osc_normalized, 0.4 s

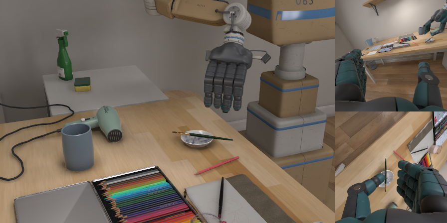R 393 -511 130, 40 -33 -85, 68 -52 52, 36, tips 0 -32 180, 43 30 184, 14 30 184, -14 30 184, -43 30 184. L 662 25 207, 25 -96 -15, -94 -20 -27, 156, tips 0 97 180, 43 -93 183, 14 -93 183, -14 -93 183, -43 -93 183. Camera 1415 -1050 588, -87 30 -39, 34 94 -1

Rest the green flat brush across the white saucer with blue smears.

[-0.089, 0.068, 0.083, -0.003, -0.004, 0.000, 0.31, 0.000, -0.029, 0.001, 0.000, 0.029, 0.000, 0.000, 0.029, 0.000, 0.000, 0.029, 0.000, 0.000, 0.029, 0.000, 0.000, 0.000, 0.000, 0.000, 0.000, 0.000, -1.00, 0.000, 0.000, 0.000, 0.000, 0.000, 0.000, 0.000, 0.000, 0.000, 0.000, 0.000, 0.000, 0.000, 0.000, 0.000]
